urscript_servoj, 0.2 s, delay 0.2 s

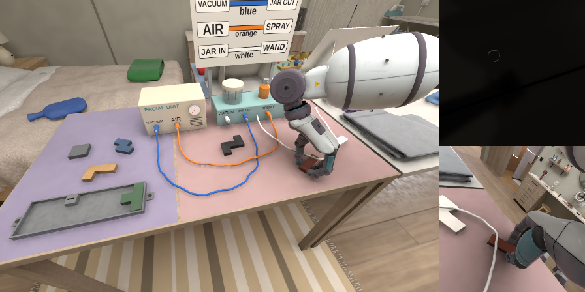R joints 151 63 -126 119 -70 107 27, 517 -387 822, -2 -2 -100, -91 -42 2, 22, tips 21 36 153, 30 78 155, 5 78 154. L joints 103 58 -37 63 103 -108 -77, 760 560 932, 0 -2 -100, -8 100 -2, 66, tips 21 -15 153, 30 -101 155, 5 -102 155. Torso joints 279. Camera 257 -24 1233, 70 -21 -69, -29 -96 0
servoj([2.6367, 1.1011, -2.2000, 2.0768, -1.2212, 1.8761, 0.4710]) # right
rq_move(209) # right
set_thumb([0.021, 0.036, 0.153]) # right
set_index([0.030, 0.078, 0.155]) # right
set_middle([0.005, 0.078, 0.154]) # right
servoj([1.7902, 1.0088, -0.6468, 1.0937, 1.7977, -1.8829, -1.3464]) # left
rq_move(113) # left
set_thumb([0.021, -0.015, 0.153]) # left
set_index([0.030, -0.101, 0.155]) # left
set_middle([0.005, -0.102, 0.155]) # left
set_torso([0.279])

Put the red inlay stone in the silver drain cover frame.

servoj([2.6238, 1.0784, -2.1835, 2.1098, -1.1928, 1.8574, 0.5232]) # right
rq_move(240) # right
set_thumb([0.022, 0.052, 0.149]) # right
set_index([0.030, 0.067, 0.151]) # right
set_middle([0.006, 0.073, 0.152]) # right
